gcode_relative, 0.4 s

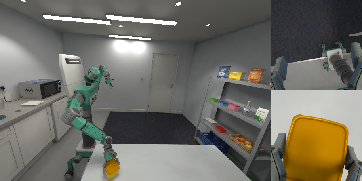R 470 -690 68, 27 -38 -88, -82 -58 0, 108. L 309 168 516, 37 0 -93, 1 -100 0, 116. Base. Camera 579 -1310 880, 6 97 -25, 100 -5 6

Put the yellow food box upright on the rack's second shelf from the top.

T1 G91 G1 X-26.6 Y51.0 Z13.1 A0.0 B0.0 C14.3 S98.3
